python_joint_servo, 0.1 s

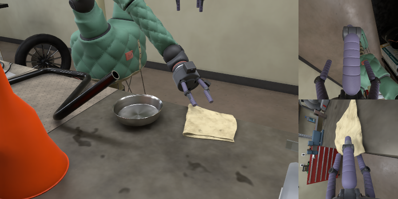R joints 16 37 53 47 -138 45 167, 747 -434 915, 71 -60 -38, -71 -54 -46, 50. L joints -30 37 6 78 -19 69 38, 540 -55 1126, 0 0 -100, 0 -100 0, 102. Torso joints 262. Camera 1027 -1122 1323, -50 73 -46, 84 54 -5
right.servo_j([0.278, 0.647, 0.917, 0.828, -2.417, 0.790, 2.922])
right.gripper.move(0.050)
left.servo_j([-0.521, 0.649, 0.112, 1.368, -0.325, 1.209, 0.666])
left.gripper.move(0.102)
torso.move(0.262)

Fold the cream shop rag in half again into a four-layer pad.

right.servo_j([0.272, 0.711, 0.875, 0.778, -2.401, 0.778, 2.900])
